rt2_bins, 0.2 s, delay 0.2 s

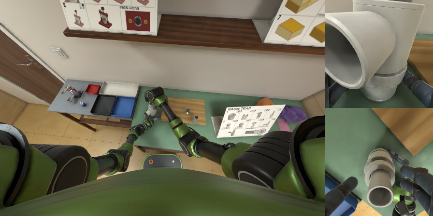R 546 76 962, 0 0 -100, -72 -70 0, 63, tips 0 -41 145, 12 40 147, -12 40 147. L 538 80 827, 93 -26 -24, -27 -96 0, 53, tips 0 36 145, 12 -37 147, -12 -33 147. Base. Camera 97 0 1764, 46 -1 -89, -2 -100 0

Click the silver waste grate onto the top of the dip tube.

0 151 97 123 121 116 148 127 128 128 128 128 128 128 128 128 128 128 128 128 128 128 141 178 128 128 128 128 128 128 128 128 128 128 128 128
